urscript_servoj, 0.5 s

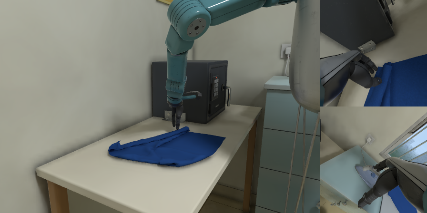R joints 120 1 -89 101 -101 93 -80, 403 76 1215, 0 0 -100, 100 0 0, 96, tips 15 -12 123, 21 106 124, 4 106 125. L joints -66 39 31 95 50 -11 18, 95 599 789, -1 0 -100, -84 -54 1, 24, tips 15 -27 124, 21 -66 126, 4 -66 126. Torso joints 383. Camera -757 176 1091, 84 50 -23, 51 -86 -1
servoj([2.0963, 0.0211, -1.5561, 1.7650, -1.7570, 1.6178, -1.4040]) # right
rq_move(0) # right
set_thumb([0.015, -0.012, 0.123]) # right
set_index([0.021, 0.106, 0.124]) # right
set_middle([0.004, 0.106, 0.125]) # right
servoj([-1.1597, 0.6767, 0.5329, 1.6503, 0.8730, -0.1854, 0.3113]) # left
rq_move(191) # left
set_thumb([0.015, -0.027, 0.124]) # left
set_index([0.021, -0.066, 0.126]) # left
set_middle([0.004, -0.066, 0.126]) # left
set_torso([0.383])

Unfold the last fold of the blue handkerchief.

servoj([2.0946, 0.0202, -1.5579, 1.7636, -1.7584, 1.6166, -1.4043]) # right
servoj([-1.0063, 0.6184, 0.5598, 1.4901, 1.6194, -0.3009, -0.6667]) # left
set_middle([0.004, -0.067, 0.126]) # left
set_torso([0.384])
